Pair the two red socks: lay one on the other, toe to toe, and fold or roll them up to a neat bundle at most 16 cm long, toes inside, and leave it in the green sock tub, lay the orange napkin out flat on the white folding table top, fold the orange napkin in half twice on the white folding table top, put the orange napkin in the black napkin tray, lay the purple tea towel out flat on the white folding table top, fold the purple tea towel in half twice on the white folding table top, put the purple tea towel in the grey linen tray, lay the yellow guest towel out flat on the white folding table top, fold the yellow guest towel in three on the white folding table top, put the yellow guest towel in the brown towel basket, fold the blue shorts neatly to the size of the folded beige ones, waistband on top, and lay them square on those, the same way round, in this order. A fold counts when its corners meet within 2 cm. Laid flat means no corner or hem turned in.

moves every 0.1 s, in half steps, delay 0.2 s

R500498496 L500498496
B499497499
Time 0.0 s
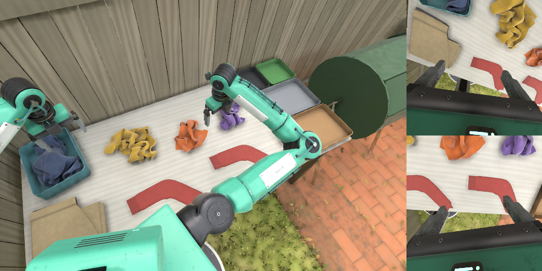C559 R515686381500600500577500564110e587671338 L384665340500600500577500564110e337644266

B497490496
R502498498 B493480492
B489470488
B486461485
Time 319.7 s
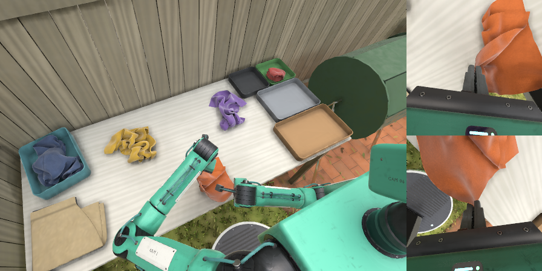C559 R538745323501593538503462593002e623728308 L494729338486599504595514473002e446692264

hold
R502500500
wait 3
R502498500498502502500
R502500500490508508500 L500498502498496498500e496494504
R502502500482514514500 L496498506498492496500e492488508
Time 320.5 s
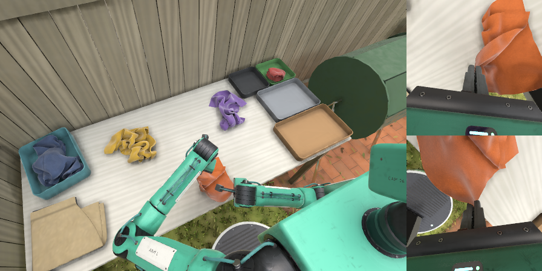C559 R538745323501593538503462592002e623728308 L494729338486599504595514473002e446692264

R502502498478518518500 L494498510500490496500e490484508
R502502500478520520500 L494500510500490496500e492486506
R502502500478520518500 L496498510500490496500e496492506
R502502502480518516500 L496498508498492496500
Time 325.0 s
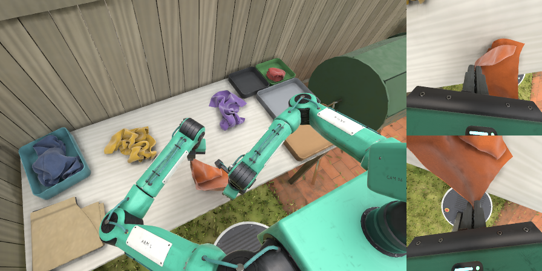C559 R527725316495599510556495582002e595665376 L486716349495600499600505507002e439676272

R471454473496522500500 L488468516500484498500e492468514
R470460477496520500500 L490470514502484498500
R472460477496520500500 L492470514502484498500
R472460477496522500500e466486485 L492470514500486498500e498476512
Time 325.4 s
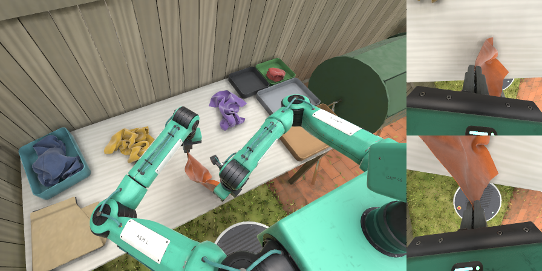C559 R520712310498600506571497570002e586663373 L482707353497600499598503522002e436667276

R470458477496520500500e464468489 L492470514500486500500e492464514
R468458477496520500500e462454491 L490470516502486500500e494470512
R469458475496520500500e464462487 L490470516502484498500e500482510
R471458475496520500500e468474483 L490470514500484498500
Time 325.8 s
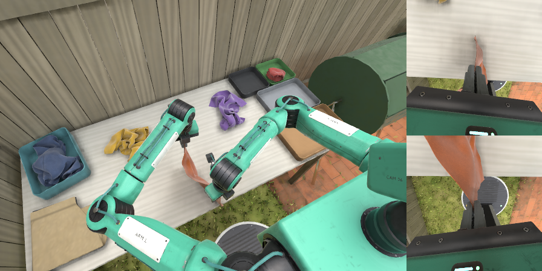C559 R514704305500600504581498559002e578660369 L480701357498600499595502533002e435662278

R474462477496520500500e472472487 L490472514500486498500
R484474486e482476494 L496482508
Re494490500
hold
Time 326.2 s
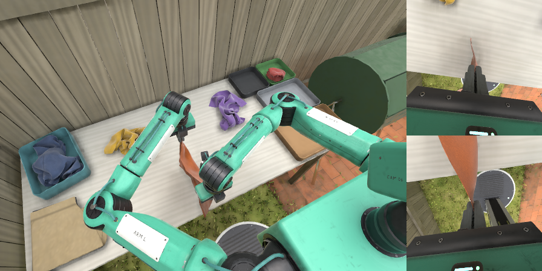C559 R507695300500600501589499546002e570652366 L477695360500600499590500543002e435659280

hold
hold
hold
R504500498500502500500
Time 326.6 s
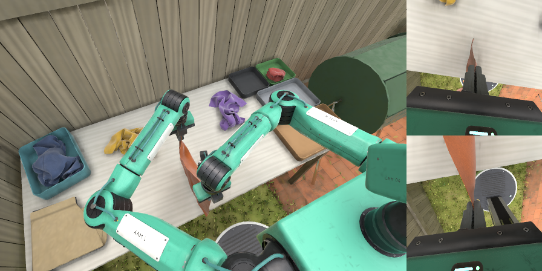C559 R506694300500600500590500545002e569651366 L476695360500600500590500544002e435659280

hold
hold
R504498500
hold
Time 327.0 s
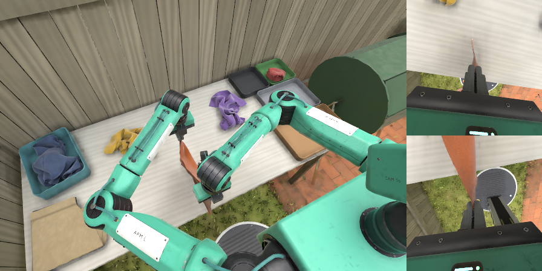C559 R506694300500600500590500544002e569651366 L476695360500600500590500544002e435659280

hold
hold
hold
hold
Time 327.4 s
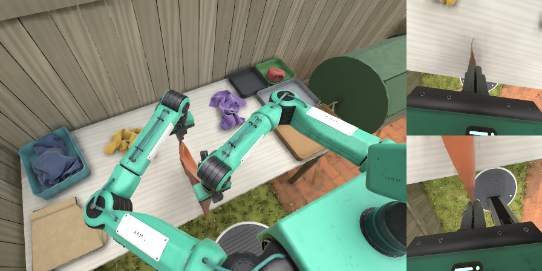C559 R506694300500600500590500544002e570651366 L476695360500600500590500544002e435659280

hold
hold
hold
hold
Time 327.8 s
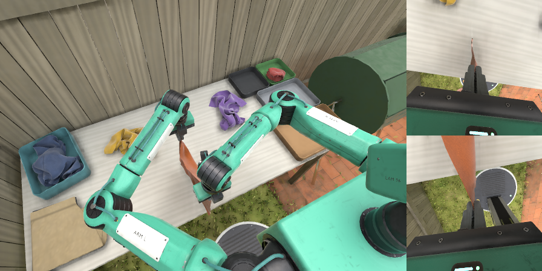C559 R506694300500600500590500544002e570651366 L476695360500600500590500544002e435659280

hold
hold
hold
R504506498 L504504498
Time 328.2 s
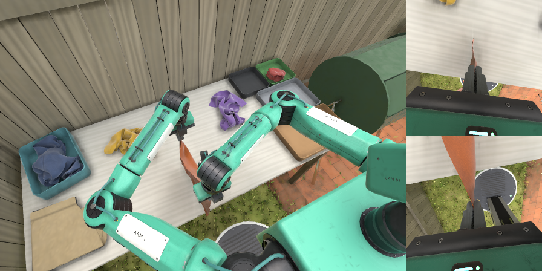C559 R506694300500600500590500544002e570651366 L476695360500600500590500543002e435659280

R504516496 L502512496
R504520494 L502518496
R504518492 L502518496
R502518492 L502518498
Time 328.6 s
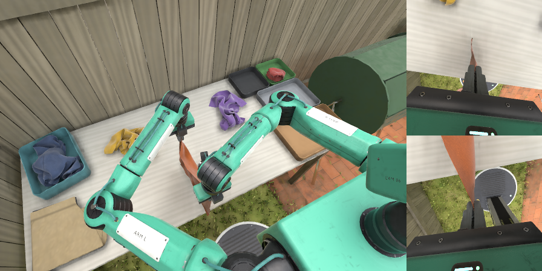C559 R506696300501600500590499544002e570652366 L476696360500600499590500543002e435660279

R504520494 L504518498
R518524502498500502500 L518522504500498502500
R534530513 L534530511
R544536519498500504500 L542532517500500504500
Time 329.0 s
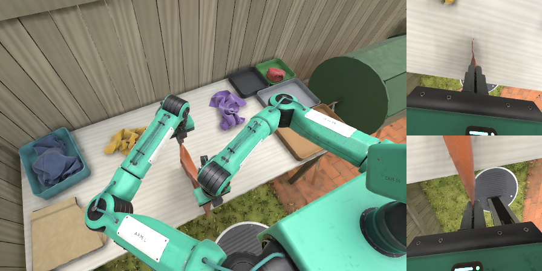C559 R506700298501600500590499544002e570654365 L476701360500600499590500544002e435662278

R544538519 L542532517
R542536517500500502500 L540532517498500502500
R538534515500500502500 L538532517498500502500
R538532515 L540532517500500504500
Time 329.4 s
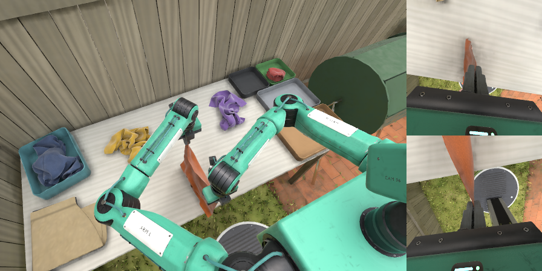C559 R514708302498600499590502544002e578659370 L483708363498600499590502544002e439666283

R542534517498500502500 L540534517500500504500e529512531
R542534519 L542536519e529510531
R540534519498500504500 L542534519500500502500
R540534517 L540534517500500502500
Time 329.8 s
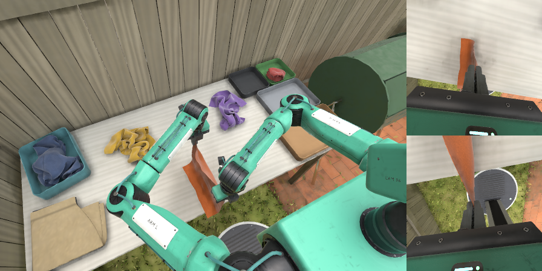C559 R522716306497600498590503544002e587663373 L491715367496600498590504544002e445669289

R540532517500500502500 L538534517500500504500
R538534517500500502500e548508515 L538534517
R538536517 L538532519498500502500
R538536517498500504500 L538534517498500502500
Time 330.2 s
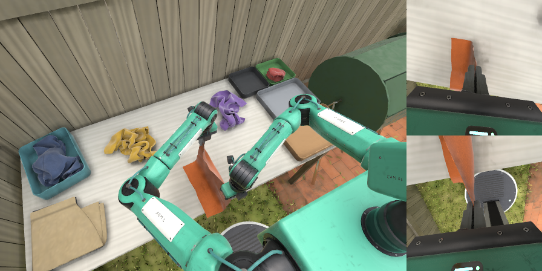C559 R530723310495600497589506544002e598667377 L499723371494600497590506544002e451672295

R538534517 L540536515500500504500
R540536517 L540534515
R538534515500500502500 L538530517500500502500
R538534515498500504500 L538532517500500502500
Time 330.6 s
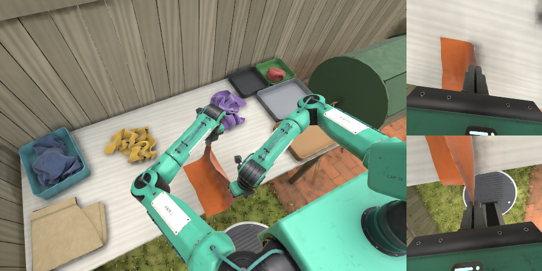C559 R538731314493600496589508544002e609670379 L507731375493600496590509544002e459676300

R540532515 L538532517500500504500
R538532515e548502505 L538532515
R534530515500500502500e542500505 L536532515
R532532515e544504503 L534530515500500500500
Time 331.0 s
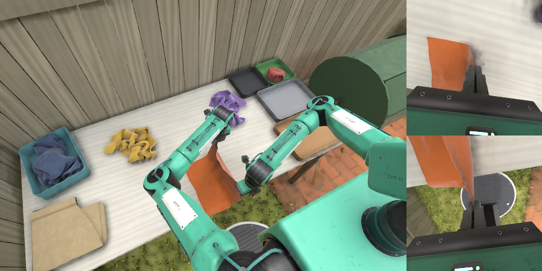C559 R546739317491600495589510544002e620673380 L515739379491599495589511543002e467679305

R532532515e546506501 L532530515
R534530515500500502500e544504499 L532528515500500502500
R534530513e544502499 L532530513
R534530513e542502499 L532530513
